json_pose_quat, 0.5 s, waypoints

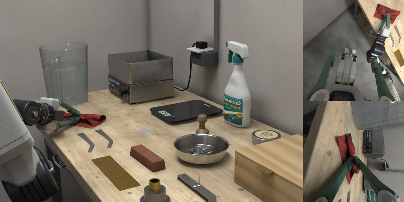R 673 -231 928, 93 -15 -34, 34 -5 94, 2. L 433 -27 1208, 0 0 -100, 0 -100 0, 124. Camera -558 -918 1392, 91 30 -29, 31 -95 -3
{"right": {"position": [0.673, -0.231, 0.928], "rotation": [0.437, 0.622, 0.533, 0.371], "gripper": 0.002}, "left": {"position": [0.433, -0.027, 1.208], "rotation": [0.000, 1.000, 0.000, 0.000], "gripper": 0.124}}

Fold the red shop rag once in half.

{"right": {"position": [0.670, -0.231, 0.928], "rotation": [0.435, 0.618, 0.537, 0.374], "gripper": 0.000}, "left": {"position": [0.433, -0.028, 1.208]}}
